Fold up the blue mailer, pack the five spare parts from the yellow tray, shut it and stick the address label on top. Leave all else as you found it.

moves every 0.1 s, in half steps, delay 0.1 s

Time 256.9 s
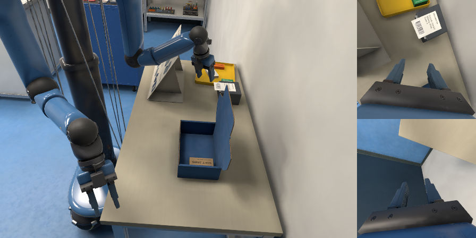C542 R460659331528582450587500548044e390622420 L543646502527594520582488444058e458630502

L512458632501472491500
L512460632501474491500
L513462631499476490500
L512464629499478490500
L510464631499480490500
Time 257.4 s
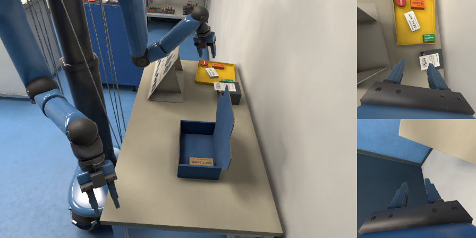C542 R460659331528582450587500548044e390622420 L546635537530592526592480466058e468629506

L510466631497482489500
L512468632495482492500
L514472633494484494500
L517480633492486497500
L520492630489486503500
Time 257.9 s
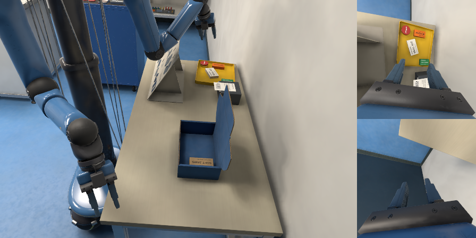C542 R460659331528582450587500548044e390622420 L549627573532591526594472482058e483624523

L535512623489486510500
L547536609493488515500
L556566584502490520500
L561592557510492522500
L563606532516496519500
